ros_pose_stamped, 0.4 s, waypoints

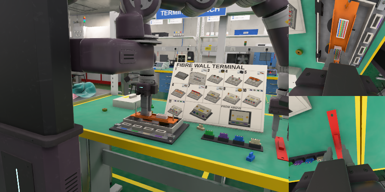R 315 -597 49, 0 0 -100, -4 -100 0, 32. L 295 -100 66, 0 0 -100, -100 0 0, 21. Base. Camera -455 -476 308, 87 45 -21, 46 -89 2
right_pose: {position: {x: 0.3153, y: -0.5965, z: 0.0489}, orientation: {x: -1.000, y: 0.022, z: 0.001, w: 0.001}}
right_gripper: {position: 0.0319}
left_pose: {position: {x: 0.2948, y: -0.1004, z: 0.0657}, orientation: {x: -0.706, y: 0.709, z: 0.002, w: 0.001}}
left_gripper: {position: 0.0209}
base: {forward: 0.0000, left: 0.0000, turn_left: 0.000}

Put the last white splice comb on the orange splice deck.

left_pose: {position: {x: 0.2958, y: -0.1010, z: 0.0615}, orientation: {x: -0.705, y: 0.709, z: 0.001, w: 0.000}}
left_gripper: {position: 0.0003}
base: {forward: 0.0001, left: 0.0000, turn_left: 0.000}
